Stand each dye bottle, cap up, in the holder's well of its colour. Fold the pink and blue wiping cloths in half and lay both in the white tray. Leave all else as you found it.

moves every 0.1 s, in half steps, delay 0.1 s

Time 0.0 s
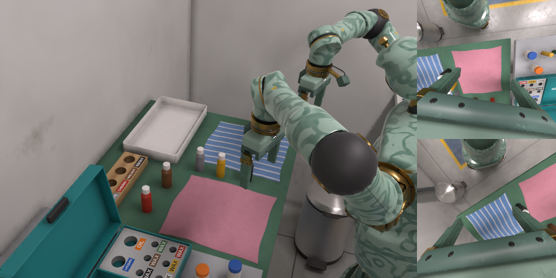C537 R582664506499600500439500421110e633615558 L538662435500600500439500421110e554596365

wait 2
L496498501503500501500
L488498504508500504500
R502498499 L480496506512498506500e504508485
R502498499 L472496509516498509500e508508483
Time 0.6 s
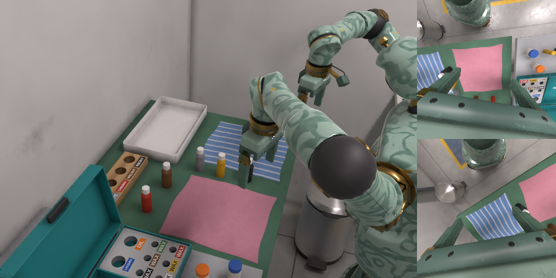C537 R582664506499600500439500421110e633615558 L536662435498600505439503421110e554597363

L463492513522498511500e507512475
L451490514527500515500e505520468
L444486514530500518500e505526465
L436482517535500522500e506532462
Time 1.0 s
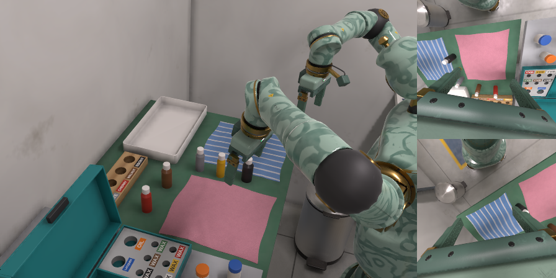C537 R582664506499600500439500421110e633615558 L526660438488597523439511422110e555601357

L428474518538502527500e506538459
L422468517542504532500e504544456
L419462517542506537500e502550457
L415454517546508542500e501556458
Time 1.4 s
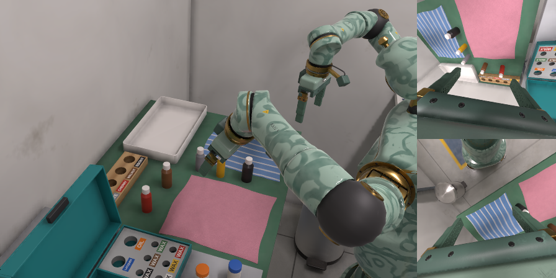C537 R582664506499600500439499421110e633615558 L511654442471582549434520428110e556609349

L415448517546510546500e497562461
L419442517545512551500e492566464
L428436515544514557500e490570471
L440430519543518563500e484574477
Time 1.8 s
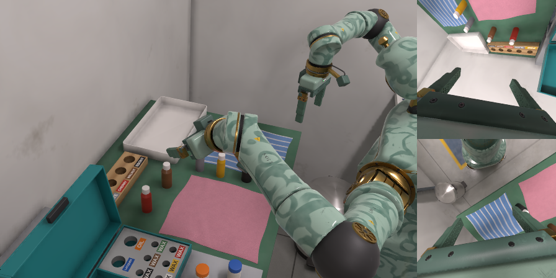C537 R582664506499600500439499421110e633615558 L494642446453548574421516440110e554623342

L455428523541520567500e480576485
L475424527540522572500e474576494
L498426533540524577500e467576505
L523426540538526580500e460574513
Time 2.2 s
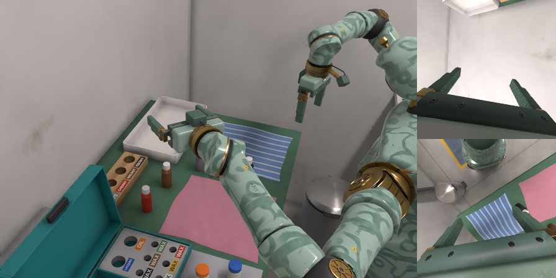C537 R582664506499600500439499421110e633615558 L488627451454500589412489454110e549639340

L545434544535528585500e455568523
L558442542528526587500
L570460539521524590500
L574478537513518593500e458534538
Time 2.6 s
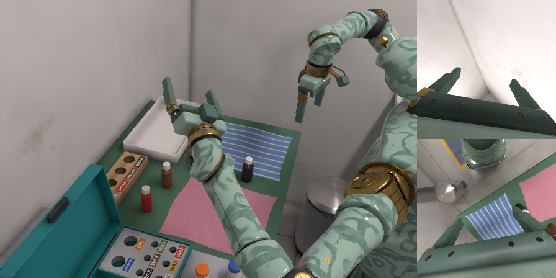C537 R582664506499600500439500421110e633615558 L499616460484462591425445464110e540651346

L575496538509514594500e463522538
L579512540505514596500e463516542
L580532542501516594500e465512544
L582550541499520593500e466506545
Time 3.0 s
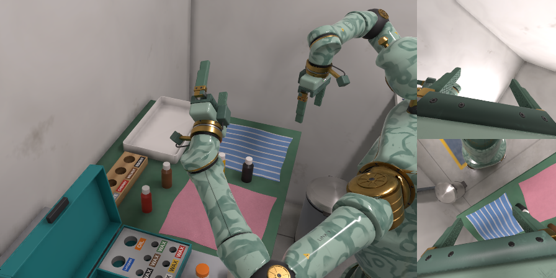C537 R582664506499600500439500421110e633615558 L515618468521460589473410465110e533654354

L580566539496522593500e467500547
L574582534495526591500e470494545
L566594530492528591500e472488544
L552600523488530586500e473484545
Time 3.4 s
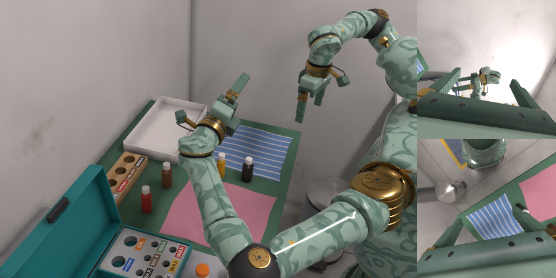C537 R582664506499600500439500421110e633615558 L530634475554488583529410468110e527653363

L537606516485532583500e476480543
L522610507481532581500e479476544
L506608498478532578500e482472541
L490604490476532575500e484470540
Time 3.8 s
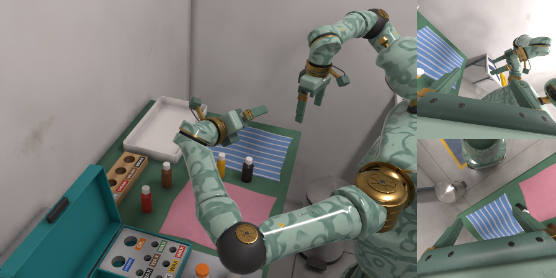C537 R582664506499600500439500421110e633615558 L535657477566532568568435465110e522649372

L474594484474532569500e487466538
L461584478472530565500
L452570472470526562500
L444560468469524558500
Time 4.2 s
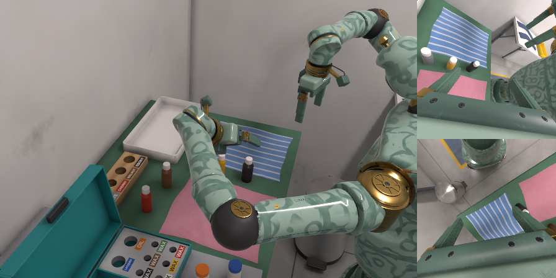C537 R582664506499600500439500421110e633615558 L528675473553571546584464458110e520643379

L439546467470520552500
L437532468472518548500
L439520467472516544500
L441512468474512540500
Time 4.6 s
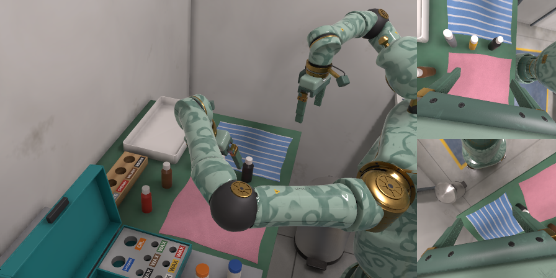C537 R582664506499600500439500421110e633615558 L515683467529593523586485452110e519636385

L445504470475510534500
L452498472479508529500
L459494475481506525500
L466494479485504520500
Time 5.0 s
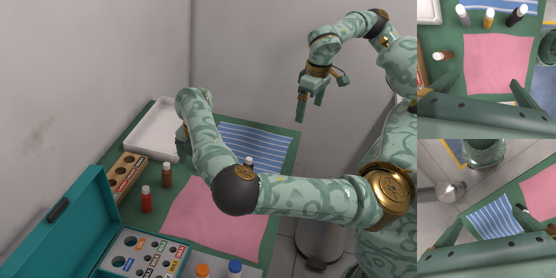C537 R582664506499600500439500421110e633615558 L504683461509599507585496448110e520631388

L473492485487504516500
L480494489491502511500
L488496494496500508500
L495498496498500504500
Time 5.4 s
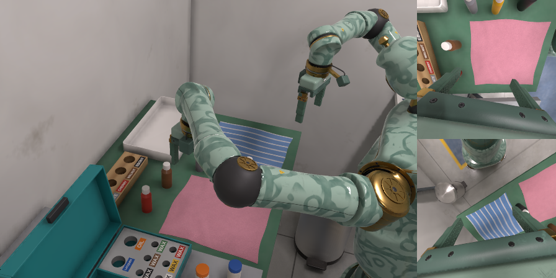C537 R582664506499600500439500421110e633615558 L499682459501600501585500447110e520628389

hold
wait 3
L502498499
L504496499
hold
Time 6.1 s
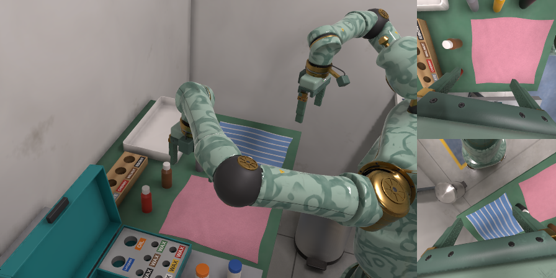C537 R582664506499600500439500421110e633615558 L499682458500600500585500447110e521628389

L502498499
hold
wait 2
B502499501
B504499503
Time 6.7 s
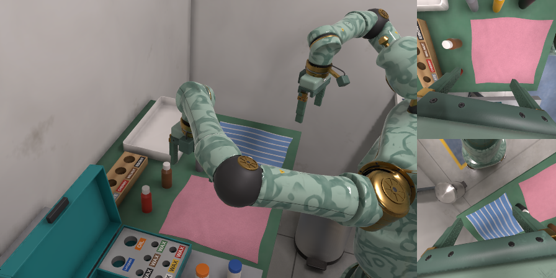C537 R582664506499600500439500421110e633615558 L500682458500600500585500447110e521628389

B506498505
B508497507
B511496509
B514496510
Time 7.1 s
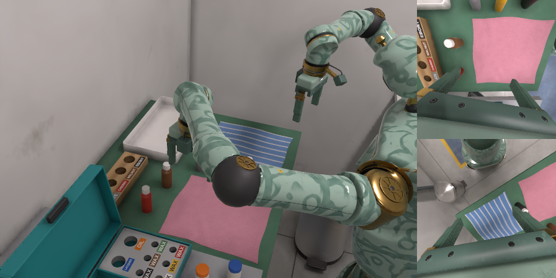C537 R579664507499600500440500420110e628615560 L498682458500600500586500448110e519628389

B516495511
B517494513
B518494515
B520494516
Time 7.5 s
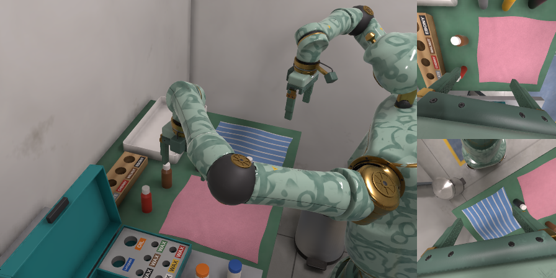C537 R572664510499600500443500418110e619615565 L493682459500600500587500451110e517628391

B522493516
B523492517
B523492518
B523492518
